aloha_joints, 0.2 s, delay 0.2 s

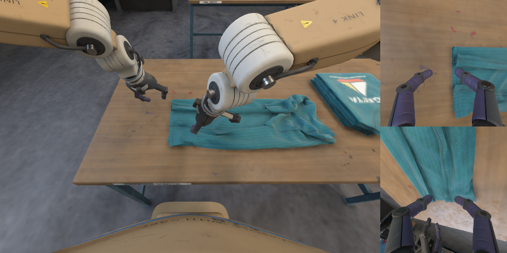R joints 113 5 -101 113 -70 -14 37, 406 -24 107, 43 21 -88, -87 36 -34, 46, tips 0 -32 146, 0 31 147. L joints 120 16 -124 95 -48 4 -95, 516 134 99, 38 -15 -91, 3 -98 18, 45, tips 0 31 146, 0 -31 147. Torso joints 422. Base. Head 0 54. Camera 103 0 482, 59 0 -81, 0 -100 0
[2.095, 0.273, -2.168, 1.657, -0.840, 0.063, -1.664, 0.36, 0.000, 0.031, 0.146, 0.000, -0.031, 0.147, 1.964, 0.083, -1.759, 1.975, -1.225, -0.239, 0.652, 0.36, 0.000, -0.032, 0.146, 0.000, 0.031, 0.147, 0.422, 0.000, 0.000, 0.000, -0.002, 0.941]

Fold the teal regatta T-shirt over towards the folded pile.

[2.036, 0.224, -2.216, 1.590, -0.718, 0.024, -1.934, 0.36, 0.000, 0.031, 0.146, 0.000, -0.031, 0.147, 1.876, 0.009, -1.757, 1.938, -1.210, -0.348, 0.919, 0.36, 0.000, -0.032, 0.146, 0.000, 0.031, 0.147, 0.422, 0.000, 0.000, 0.000, -0.003, 0.941]
